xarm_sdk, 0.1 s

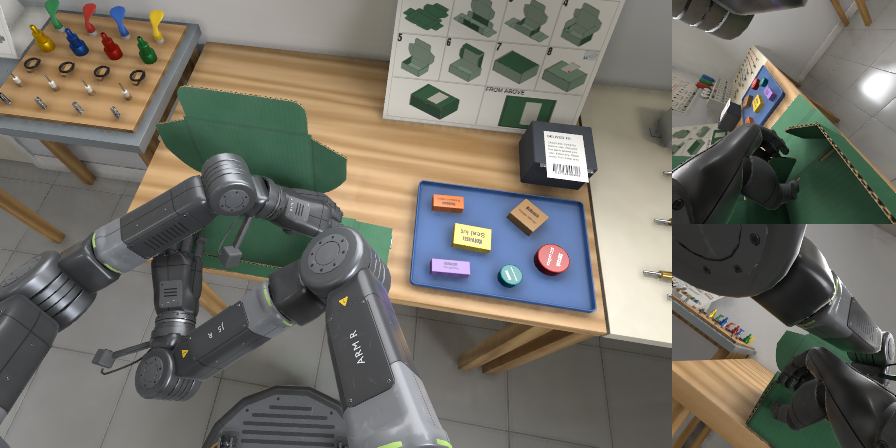R 414 144 866, 77 10 -63, 63 7 78, 27, tips 14 26 124, 21 68 125, 4 68 125, -12 69 121, -28 71 110. L 469 -86 843, 26 -4 -96, 16 99 0, 37, tips 15 -21 124, 21 -77 126, 4 -69 125, -12 -70 122, -27 -90 109. Base. Camera 134 -151 1528, 46 3 -89, 4 -100 -1
right.set_servo_cartesian([413.9, 143.6, 866.4, 129.0, -0.7, 97.2])
right.set_gripper_position(238)
right.move_thumb(14.3, 26.3, 124.4)
right.move_index(20.6, 68.0, 125.2)
right.move_middle(4.1, 68.3, 125.4)
right.move_ring(-12.3, 69.0, 121.4)
right.move_little(-27.7, 70.7, 109.6)
left.set_servo_cartesian([468.6, -85.6, 843.4, -179.9, 15.4, 170.7])
left.set_gripper_position(325)
left.move_thumb(15.2, -21.4, 124.3)
left.move_index(21.3, -77.0, 125.6)
left.move_middle(3.9, -69.4, 125.1)
left.move_ring(-12.2, -69.6, 121.6)
left.move_little(-27.4, -90.0, 108.9)
base.move(0.0, 0.0, 0.0)

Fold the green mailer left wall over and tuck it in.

right.set_servo_cartesian([413.8, 142.8, 859.1, 130.1, -0.1, 97.3])
right.set_gripper_position(105)
right.move_thumb(15.3, 28.3, 123.5)
right.move_index(20.1, 47.1, 118.2)
right.move_middle(4.1, 68.0, 124.9)
right.move_little(-27.6, 70.6, 109.5)
left.set_servo_cartesian([467.3, -85.3, 840.3, -180.0, 17.7, 170.6])
left.set_gripper_position(283)
left.move_thumb(15.2, -23.6, 124.3)
left.move_index(21.2, -77.6, 125.6)
left.move_middle(3.9, -64.3, 125.1)
left.move_ring(-12.2, -64.6, 121.6)
left.move_little(-27.3, -90.2, 109.0)
base.move(0.1, -0.1, 0.0)
